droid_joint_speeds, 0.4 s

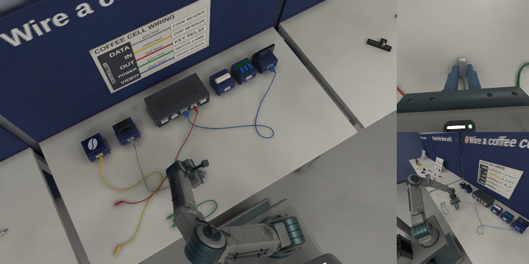R joints -77 48 -60 117 24 50 98, 434 137 15, -2 -41 -91, -100 6 0, 17. Torso joints 432. Base. Camera 122 312 1441, 32 -17 -93, -49 -87 -1

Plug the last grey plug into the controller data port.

[-0.08, -0.19, -0.10, -0.03, -0.24, -0.01, -0.23, 0.92, 0.000, 0.000, 0.000, 0.000]
